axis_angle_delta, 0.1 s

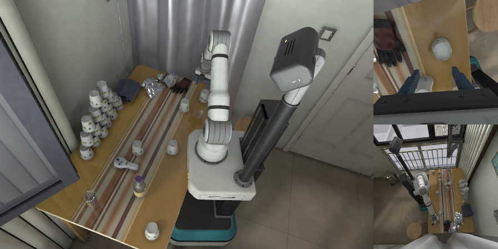R 58 -587 152, 0 0 -100, -88 47 0, 71. Base. Camera 281 649 1297, -8 -61 -79, -100 1 9

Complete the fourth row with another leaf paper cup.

position: -3.1 -1.2 -1.8; rotation: -0.15 0.19 -0.97 0.6
